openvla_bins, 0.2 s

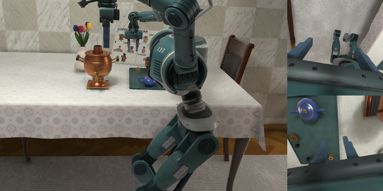R -69 -298 1994, -5 93 37, -98 3 -20, 40. L -135 -200 1128, -5 93 37, -10 -37 92, 110. Base. Camera 1466, 5 -93 -37

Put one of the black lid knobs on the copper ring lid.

153 137 145 127 141 132 93 128 128 128 128 128 128 255 128 128 128
